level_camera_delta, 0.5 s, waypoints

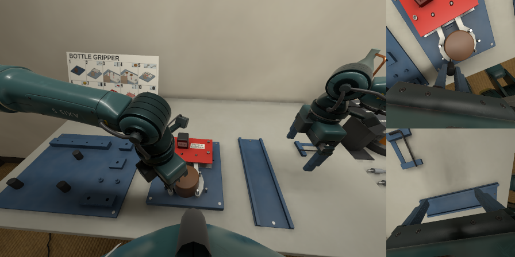R 311 341 287, 0 100 0, -9 0 -100, 110. L -64 348 195, 3 100 8, 72 4 -70, 18. Base. Head 0 42. Camera 1278, 0 67 74, 100 0 0

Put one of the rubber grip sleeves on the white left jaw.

R500500500 L499506501500500500482 B500500500 E499500
